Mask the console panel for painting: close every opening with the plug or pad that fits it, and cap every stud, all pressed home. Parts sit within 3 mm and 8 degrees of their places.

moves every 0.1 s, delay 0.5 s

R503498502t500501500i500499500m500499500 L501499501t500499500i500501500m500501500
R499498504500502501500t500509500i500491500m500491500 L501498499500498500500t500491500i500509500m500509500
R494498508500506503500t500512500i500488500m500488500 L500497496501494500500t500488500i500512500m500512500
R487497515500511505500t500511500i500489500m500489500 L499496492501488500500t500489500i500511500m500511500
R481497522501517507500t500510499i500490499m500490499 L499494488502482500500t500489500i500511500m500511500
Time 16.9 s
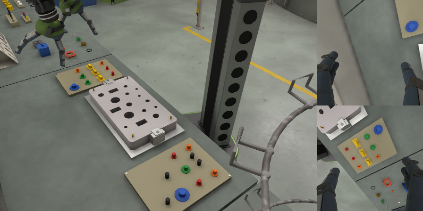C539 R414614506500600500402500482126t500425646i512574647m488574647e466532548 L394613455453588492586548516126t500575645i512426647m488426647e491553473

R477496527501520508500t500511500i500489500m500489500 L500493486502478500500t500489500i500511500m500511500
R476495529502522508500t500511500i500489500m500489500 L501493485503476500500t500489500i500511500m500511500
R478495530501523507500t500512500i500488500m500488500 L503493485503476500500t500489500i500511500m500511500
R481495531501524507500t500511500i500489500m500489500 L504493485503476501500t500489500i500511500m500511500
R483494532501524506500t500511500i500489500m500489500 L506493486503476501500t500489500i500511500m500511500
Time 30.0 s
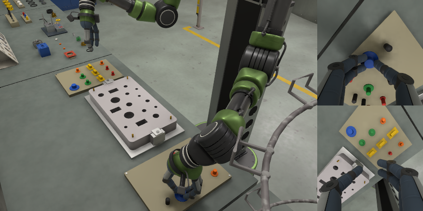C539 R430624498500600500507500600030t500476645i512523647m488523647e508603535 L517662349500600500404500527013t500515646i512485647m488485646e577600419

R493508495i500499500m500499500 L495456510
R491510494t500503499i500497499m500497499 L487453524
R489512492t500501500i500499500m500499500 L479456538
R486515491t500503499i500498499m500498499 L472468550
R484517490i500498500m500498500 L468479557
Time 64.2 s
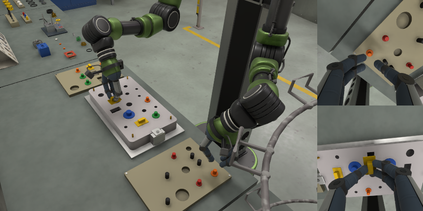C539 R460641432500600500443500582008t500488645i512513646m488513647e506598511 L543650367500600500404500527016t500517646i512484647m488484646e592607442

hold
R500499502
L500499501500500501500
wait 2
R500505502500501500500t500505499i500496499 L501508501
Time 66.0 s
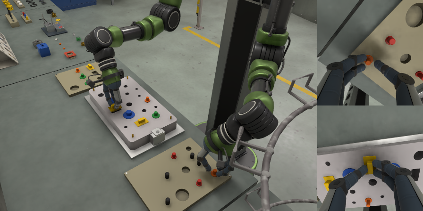C539 R459651433500600500446500584009t500487646i512513647m488513647e507598512 L543662367500600500404500527015t500516646i512485647m488484646e592607443

R500516502 Lt500500499i500500499m500505500
Lt500497499i500502499m500502499
Lt500495497i500504498m500503498
hold
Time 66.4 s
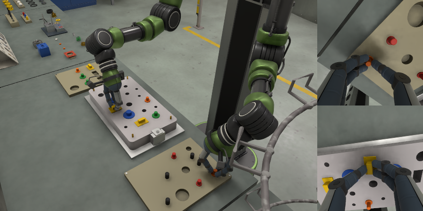C539 R460652432500600500447500584008t500486646i512511645m488511646e507598512 L543663368500600500404500527003t500510646i512490647m488490647e592607443

Lt500495498
hold
hold
hold
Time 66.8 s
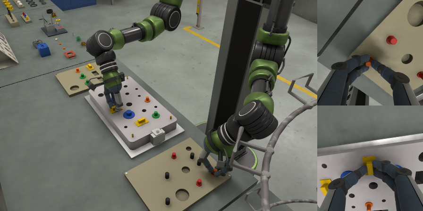C539 R460654433500600500447500585008t500487646i512512645m488513645e507598512 L543663368500600500404500527002t500509646i512491647m488491647e592607443

hold
L499500500
hold
hold
R500505502t500502499i500499500m500499500 L499496499
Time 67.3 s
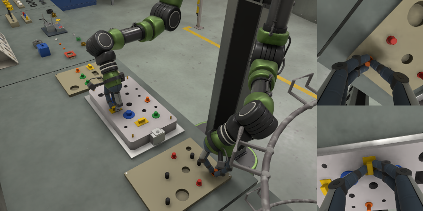C539 R460654433500600500447500585008t500487646i512512645m488513645e507598512 L543663368500600500404500527000t500508645i512491647m488491647e592607443

R500500502t500499500i500499500m500499500 L499491500
R500498502t500498500i500502500m500502500 L499483500
R500496501t500497500i500504500m500503500 L499477501
R501490501t500496500i500505500m500505500 L498470504
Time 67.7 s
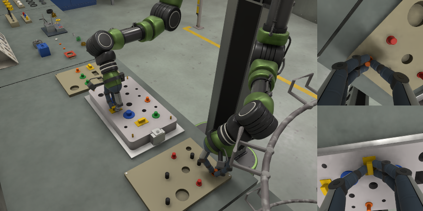C539 R460654433500600500447500585008t500487646i512512645m488513645e507598512 L543663368500600500404500527000t500508645i512491647m488491647e592607443

R500483503i500503500m500503500 L495465508
R496477512500505500500t500497500 L489464515
R489475524500511500500t500498500i500502501m500501501 L483466521
R483481536500517500500m500501501 L477472528
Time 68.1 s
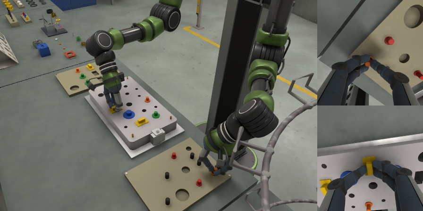C539 R459654433500600500447500585011t500485646i512513645m488514646e507599512 L542660367500600500404500527000t500508645i512491647m488491647e592607443

R479489545500521500500m500501501 L474479532
R476495549500523500500 L471486534
R476498551500523500500 L470491535
R476499551500523500500 L470495535
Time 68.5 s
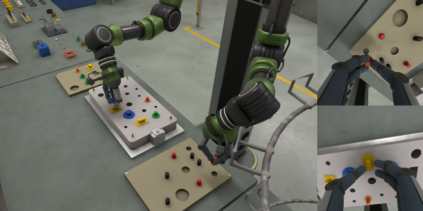C539 R458647436500600500451500587019t500481646i512517646m488517646e508599514 L539647371500600500404500527000t500508645i512491647m488491647e592607444

R476500551500523500500 L470498536
R476500551501523500500 L470499535
R476500551501523500500 L469499536
R476500550501523500500 L469500535
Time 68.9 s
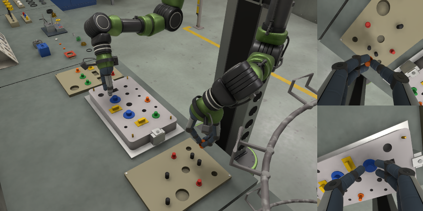C539 R452644449500600500471500596020t500481646i512518646m488518647e511602521 L531641380500600500404500527000t500508645i512491647m488491647e593607446

R476500550501523501500 L469500536
R476500551501524501500 L469500535
R476499551500524501500 L470500536
R476500551500523500500 L470500535
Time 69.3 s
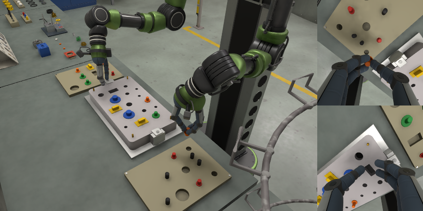C539 R442644468501600500501500600020t500481646i512518646m488518647e515604530 L520641394500600500404500527000t500508645i512491647m488491647e594607449

R476500550500523500500 L470500535
R476500550501523500500 L469499535
R476499550501523501500 L469499535
R476499550501523501500 L470499535
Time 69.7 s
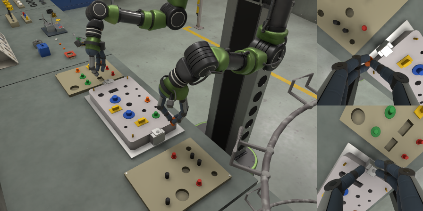C539 R435644483500600500525500597020t500481646i512518646m488518647e517605534 L510641404500600500404500527000t500508645i512491647m488491647e594607449

R476500550501523501500 L472499534
R477502549501523500500 L475499530
R479506546501522500500 L478500526
R484512536500519500500 L482499520
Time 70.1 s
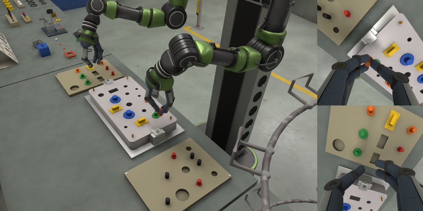C539 R426644502501600499553500585020t500481646i512518646m488518647e517605538 L498641417500600500404500527000t500508645i512491647m488491647e591607448

R489516525500515501500 L487499516
R495512513 L493499509
R499506506501504501500
R501501501
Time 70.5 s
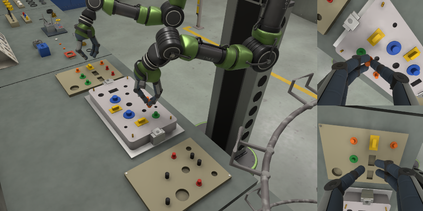C539 R418645519500600500574500567020t500481646i512518646m488518647e515605540 L489641428500600500404500527000t500508645i512491647m488491647e586607448

hold
hold
hold
hold
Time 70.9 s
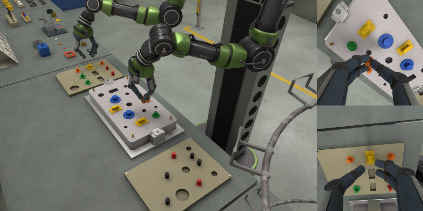C539 R414650526500600499582500557020t500481646i512518646m488518647e515605541 L485641432500600500404500527000t500508645i512491647m488491647e584606447

R502499499 L503500500
hold
hold
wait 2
R501507500 L500506500500500498500
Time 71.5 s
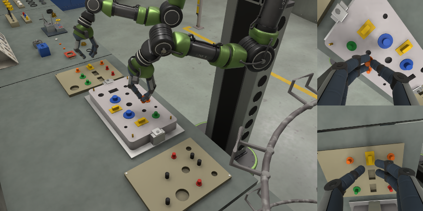C539 R414650525500600500582500557020t500481646i512518646m488518647e515605541 L485641432500600500404500527000t500508645i512491647m488491647e584606447

R501515500 L499514500499500497500
R501523500 L499520500499500496500
R500526500 L500521500499500496500
R501524500 L501518500
R501520500 L501514500
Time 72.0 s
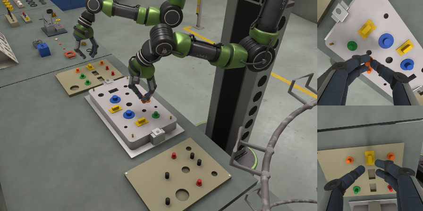C539 R415650525500600500582500557020t500481646i512518646m488518647e515605541 L486641432500600500404500527000t500508645i512491647m488491647e584606447

R501513500 L501511500
R501508500t500505500i500496500m500496500 L502509500
R501504500500499500500t500506500m500495500 L502508500
Rt500506500i500496500m500495500 L502509500
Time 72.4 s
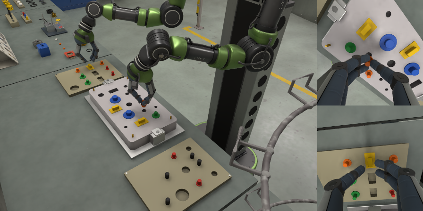C539 R415656525500600500582500557020t500481646i512518646m488518647e515605541 L485646432504600499404504527000t500508645i512491647m488491647e583606447

Rt500506500i500495500m500495500 L502511500
Rt500506500m500495500 L503513499
Rt500502499i500499500m500499500 L503513499
Rt500504498i500498499m500497499 L503514499
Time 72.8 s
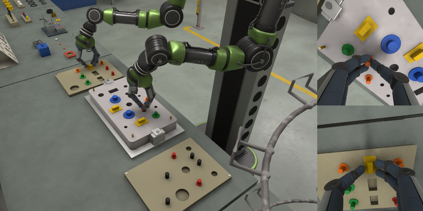C539 R415662525500600500582500557017t500483646i512516646m488517647e515605541 L485651432505600499404505527000t500508645i512491647m488491647e583606447

Rm500497498
hold
hold
hold
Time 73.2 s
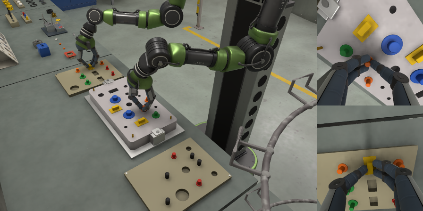C539 R415662525500600500582500557009t500487647i512513647m488513647e515605541 L486653432505600499404505527000t500508645i512492646m488491646e583606447

hold
hold
R500500498
hold
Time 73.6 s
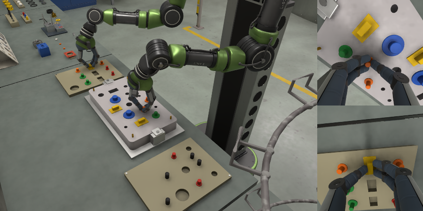C539 R415663525500600500582500557009t500487646i512513647m488513647e515605541 L486654432505600499404505526000t500508645i512492645m488491645e583606447

hold
R500499499
hold
hold
R500492500t500506497i500495498m500495498 L502505500t500497499i500501501m500501501
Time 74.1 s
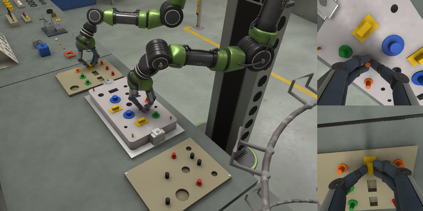C539 R415663525500600500582500557009t500488646i512514647m488513647e515605541 L485654432505600499404505526000t500508645i512492645m488491645e583606447

R500484499t500507497 L502500500t500502500i500498501m500498501
R501472498500495500500m500494498 L502499500t500506500i500494501m500494501
R504465495500488500500i500495498 L502498500t500508500i500492501m500493501
R508461491500482500500 L502494500i500492501m500493501
R512463485500479500500 L502490500i500493501m500494501
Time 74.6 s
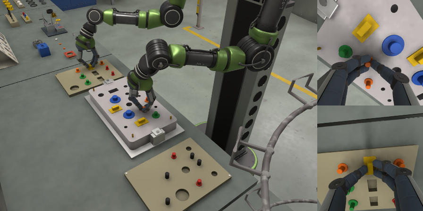C539 R415663525500600500582500557009t500488646i512514647m488513647e515605541 L485654432505600499404505526000t500508645i512492645m488491645e583606447

R516469478500477500500 L502484499i500497500m500498500
R518476472500477500500 L503481496
R521483468500477500500 L507480489i500501500
R522487467500477499500 L512482480500500501500
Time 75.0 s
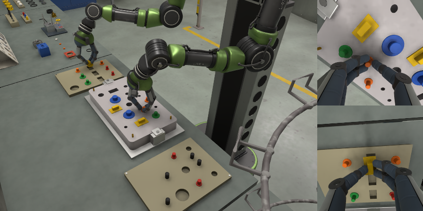C539 R415654524500600500577500563008t500488645i512513646m488513646e514605541 L485654432505600499404505527010t500515645i512487646m488487646e584606447

R524492466499476499500 L517488472
R524495465499476499500 L521493466500500501500
R524498465499477500500 L522496463500500501500
R524498464500477500500 L523498462
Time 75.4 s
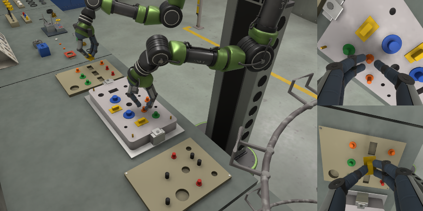C539 R420644517499600500558500581008t500488645i512513646m488513646e515605540 L486649431505600499404505527016t500517646i512483647m488484647e583606447

R523499465500477500500 L523499462500500501500
R523499465500477500500 L523500462
R523500465499477499500 L522500462500500501500
R524499465499477499500 L522500462
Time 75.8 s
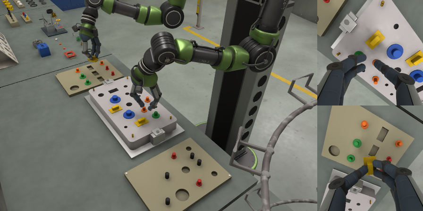C539 R427641505500600500534500594008t500488645i512513646m488513646e516605538 L491645422504600499404504527016t500517646i512484647m488484646e586606447

R524499465499477499500 L522500462500500501500
R524499465500477500500 L523500462500500501500
R523500465500476500500 L522501463
R523500465500476500500 L521503465500500501500
